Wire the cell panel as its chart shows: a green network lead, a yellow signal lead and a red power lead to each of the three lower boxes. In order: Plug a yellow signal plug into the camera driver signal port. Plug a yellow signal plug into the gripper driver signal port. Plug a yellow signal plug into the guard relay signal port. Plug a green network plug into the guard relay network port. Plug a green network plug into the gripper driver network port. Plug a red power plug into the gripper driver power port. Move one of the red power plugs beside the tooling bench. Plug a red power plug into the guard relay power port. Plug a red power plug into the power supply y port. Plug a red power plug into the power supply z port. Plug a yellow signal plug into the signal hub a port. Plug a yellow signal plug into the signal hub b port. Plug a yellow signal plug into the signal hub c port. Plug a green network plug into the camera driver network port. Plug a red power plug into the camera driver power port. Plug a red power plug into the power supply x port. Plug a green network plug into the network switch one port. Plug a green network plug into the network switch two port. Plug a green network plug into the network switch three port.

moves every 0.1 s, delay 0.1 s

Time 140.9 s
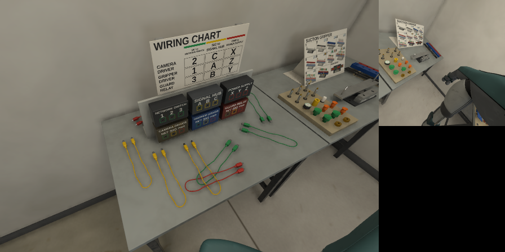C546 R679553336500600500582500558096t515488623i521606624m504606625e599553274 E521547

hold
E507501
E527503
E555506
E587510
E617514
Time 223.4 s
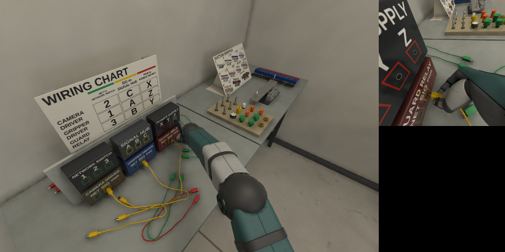C540 R485666406431569520563545563004t514534624i516559625m506546562e531591294 E546541

R502499497498503501500
R502499498497505503500
R501500499496507503500
R500501499496507504500
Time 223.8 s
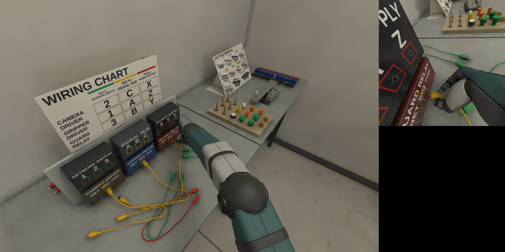C540 R486666405430568521565548559004t514533624i516559625m506546562e531589294 E546541

R500501499496506503500
R500501499497505503500
R500500500498504502500
R500500500498503501500
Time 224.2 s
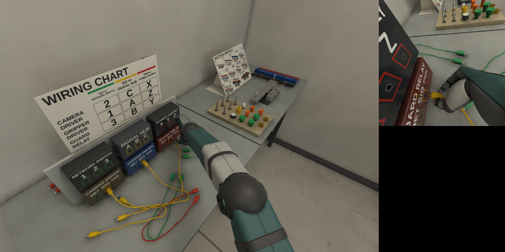C540 R486666405429566524567554550004t514533624i516559625m506546562e531590294 E546541

hold
hold
Rt501518494
R500499499501499500500
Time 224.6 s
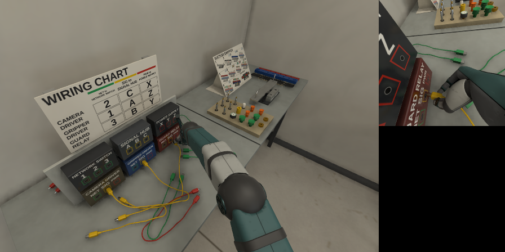C540 R486666405429566525568555548004t514533624i516559625m506546562e530591294 E546541

R500499499502497499500
R500499500503495498500
R501499500503494497500
R501499500504494497500
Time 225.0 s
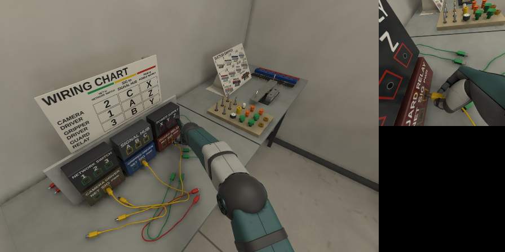C540 R486666405429567523567552553004t512534624i516558625m506546562e531590294 E546541

R500499500504495497500
R500499500503495498500
hold
hold
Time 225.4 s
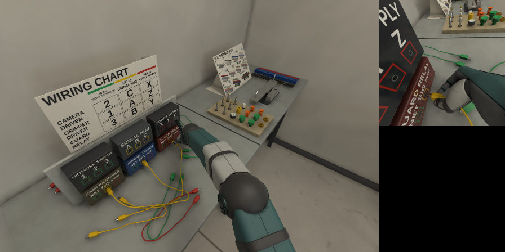C540 R486666405430568521564547561004t512534624i516558625m506546562e531589294 E546541

R499500501500500500500
hold
R499500501
R499500501
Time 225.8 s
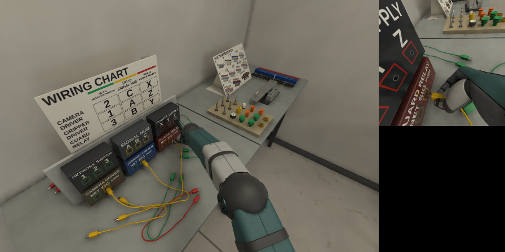C540 R486666405430568521564547561004t512534624i516558625m506546562e531590294 E546541

R498500501
R498500501
R498500501
R499500501
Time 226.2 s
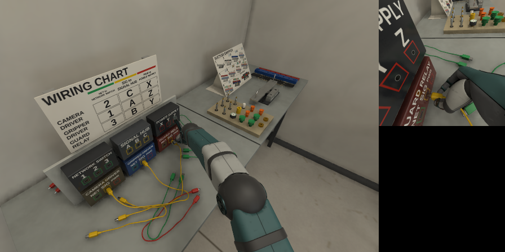C540 R485666406430568521564547561004t512533624i516558625m506546562e531591294 E546541

R499500502500500500500
hold
R500500500t505522492i504479491
Rt505524491i504477490
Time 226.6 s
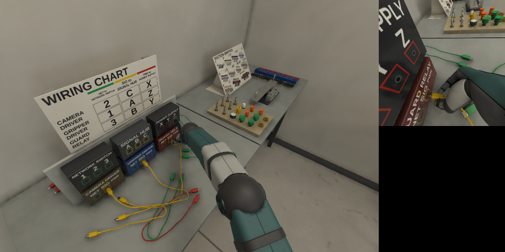C540 R485666406430568521564547561003t510534624i516558625m506546562e530592295 E546541

hold
Rt506523491
hold
hold
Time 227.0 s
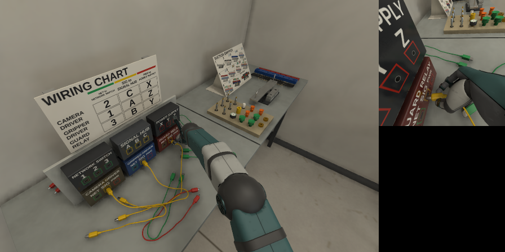C540 R485666406430568521564547561001t509536623i520558626m506546563e530591295 E546541

Rt509523491i501476489
Rt509518494i500481492
Rt509516494i500483493
Rt509517494
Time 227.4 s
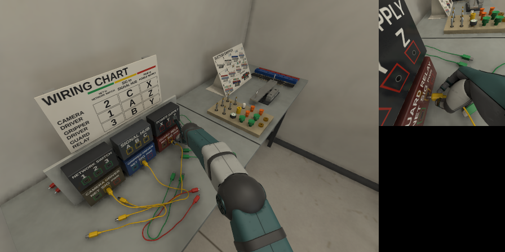C540 R485666406430568521564547561002t510535623i518558626m506546563e530591295 E546541

Rt508521492i501479491
Rt507520493i503482493
Rt507522492i504480492
Rt507524491i504478491
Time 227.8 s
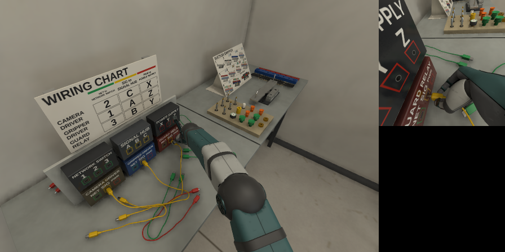C540 R485666406430568521564547561003t511534624i516558625m506546563e530591295 E546541

R501499499
R501499498t507523491i501476489
R501499497t507521492i500477490
R502500497t506514496i498484494m500500499
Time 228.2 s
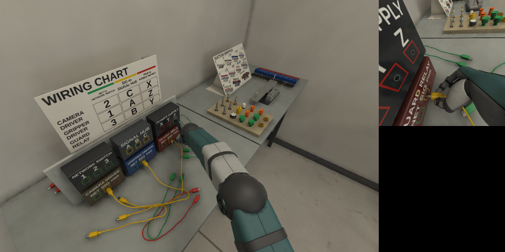C540 R485666405430568521564547561002t512535623i520559626m506546563e531590294 E546541

Rt506509497i497490496
Rt506509498
Ri501491497
R500500500t501510497m500500501
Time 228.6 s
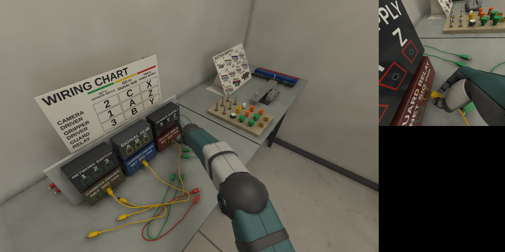C540 R486666405430568521564547561005t516533624i516559626m506546562e531589294 E546541

hold
hold
hold
R500500500500498498500
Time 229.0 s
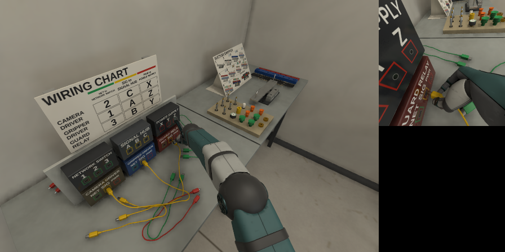C540 R486666405430568521564547561004t516533624i516559626m506546563e531590294 E546541

R501499500500495497500t500514495i502486495m500499501
R501499500500494496500t500518493i503482493
R501499499500494496500
R501499499499494496500t501518494i503481493
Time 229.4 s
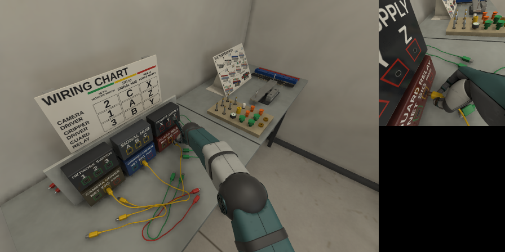C540 R486666405432572516562544565003t514534624i516559626m506545563e531590294 E546541

R501499500499495496500m500501499
hold
R500499500500499499500
hold
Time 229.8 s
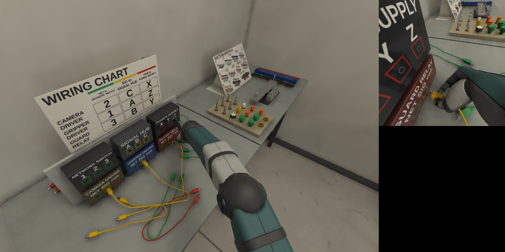C540 R486666404434575512560542568003t514534624i516559626m506545562e531592295 E546541

hold
R499500500498502501500
R499500500496505502500
R499500501494507502500
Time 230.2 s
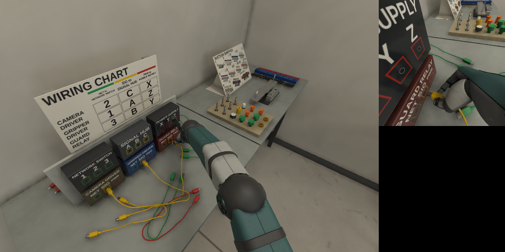C540 R486666404434574512561544566003t513534624i516559626m506546562e531592295 E546541

R499499502494506502500
R499499502497504501500
R498499502t501518494
R499499501500500500500
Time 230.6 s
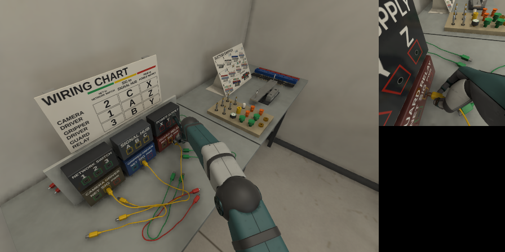C540 R486666405433573512565549559003t513534624i516559626m506546562e530597296 E546541

hold
hold
hold
hold
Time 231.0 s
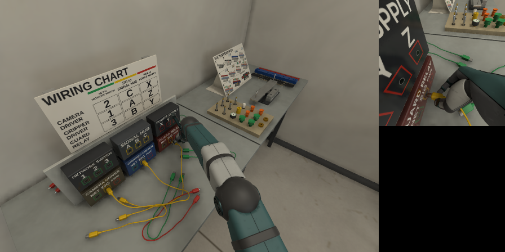C540 R485665405433574512564549559003t511534624i516559626m506545562e530598297 E546541

hold
hold
hold
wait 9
R500500500499501501500
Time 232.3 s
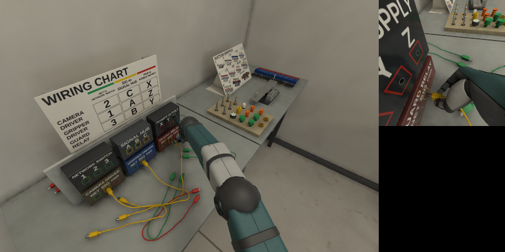C540 R485665405433574512564549559003t511534624i516559626m506545562e530598297 E546541

R500501500498503501500
R501501500497504501500
R501501501497504501500t504518493i503482493
R501501501497503501500
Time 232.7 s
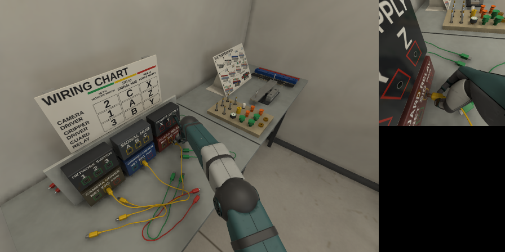C540 R486666406433573512566552554003t511534624i516559626m506545562e530599297 E546541

hold
hold
R499499500
R499500501
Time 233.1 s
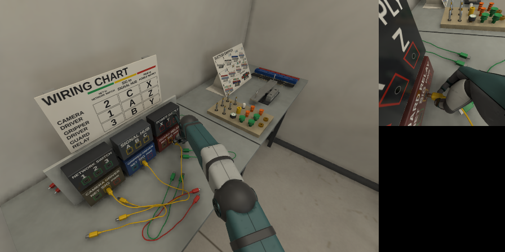C540 R486666406433573512567553552003t511534623i516559626m506545562e530602298 E546541

R499500501
R499500501
R498499501
R498500501
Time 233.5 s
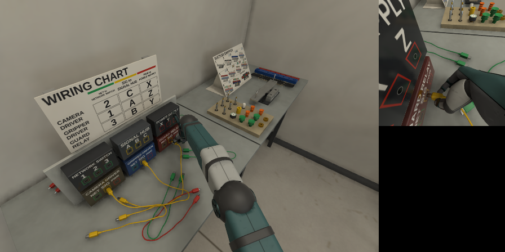C540 R485666406433573512567553552003t511534623i516559626m506545562e529604298 E546541

R498500501
R498500501
hold
R499500501t506521492i504478491
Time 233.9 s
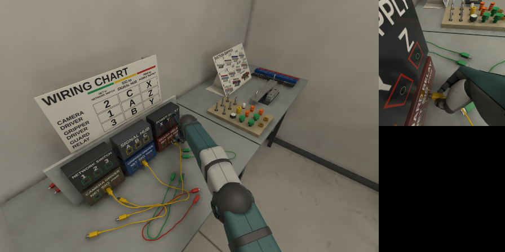C540 R484666407433573512567553552003t511535623i516559626m506545562e529606298 E546541

Rt507525490i505475488
Rt507528488i506471486
Rt508532485i506468483
Rt509536482i508465480
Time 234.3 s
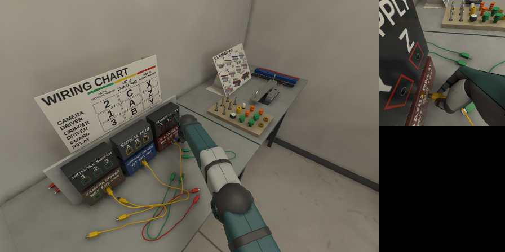C540 R484666407433573512567553552002t511535623i516558625m506545562e529607298 E546541

Rt509537481i508464479
hold
hold
hold
R499499501498501500500e499531504
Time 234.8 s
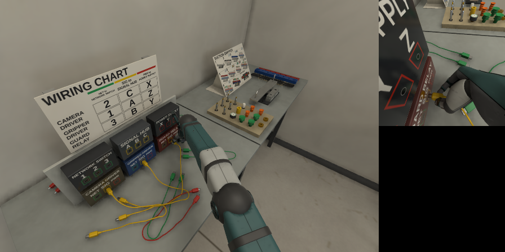C540 R484666407433573512567553552002t510535623i516558625m506545562e529607298 E546541

R499499500497501499500e498542505
R499500499
R499498498499500500500
hold
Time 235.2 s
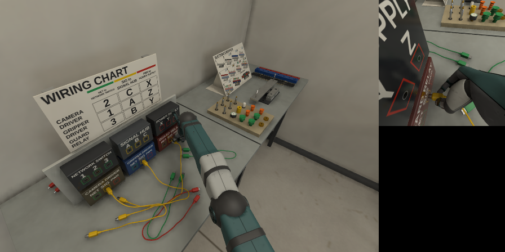C540 R484665407433574511568554550002t510535623i516558625m506545562e529616299 E546541

hold
hold
R499499500
R499500501502502501500e500476499
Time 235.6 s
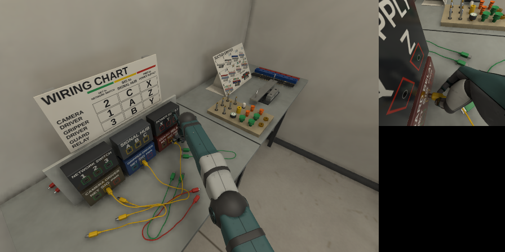C540 R484665407433574511568554549002t510535623i516558625m506545562e529616299 E546541

R499500499503503503500
R499499497504504504500t512536482
R499499497504505504500
R500499498504505504500
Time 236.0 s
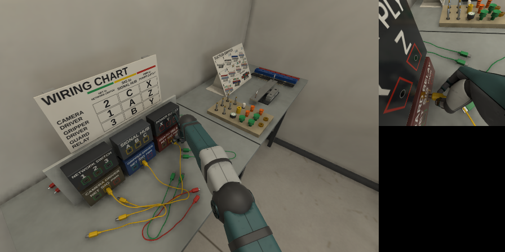C540 R484666407431571516568555549002t510535623i516558625m506545562e529603298 E546541

R500499498504504504500
R500499498504504504500
R500499498504505504500
R500498498504505505500
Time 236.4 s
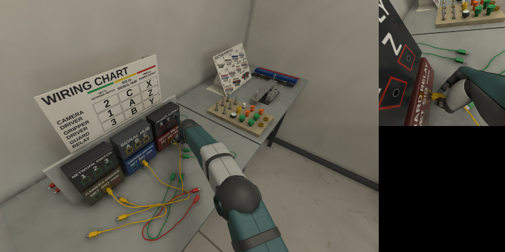C540 R484666406429566524568556547002t511535623i516558625m506545562e530595295 E546541

R500498497503504504500
R500498498502503503500
hold
hold
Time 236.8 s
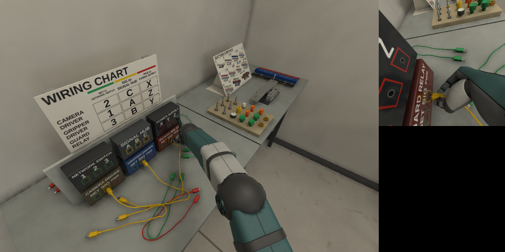C540 R484665406427561531568558545002t511535623i516558625m506545562e530590294 E546541

hold
R499498500499499499500
R499498500498498498500
R498497501497498498500
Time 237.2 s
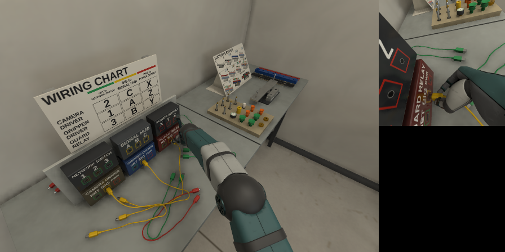C540 R484665406427561530568558545002t511535623i516558625m506545562e530591294 E546541

R498498502497498498500
R498498502
hold
R497499501
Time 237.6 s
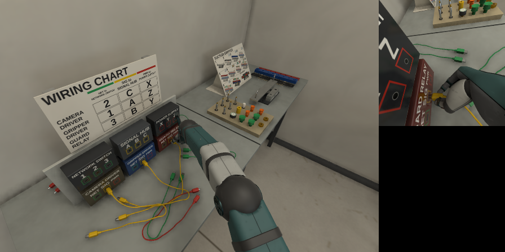C540 R484665406428565526568558545002t511535623i516558625m506545562e529594295 E546541

R496499501
R496499502
R495499502500500501500
R495499502
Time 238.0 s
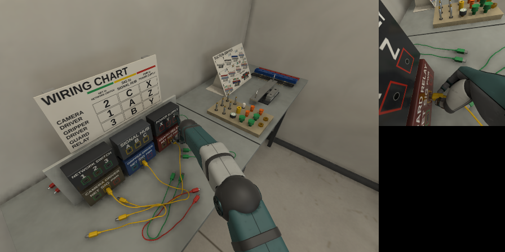C540 R484665407428565526568558544002t510535623i516559625m506545562e529595296 E546541

R495499502500500501500
R494498503
R493498503t513536481i508464480
hold
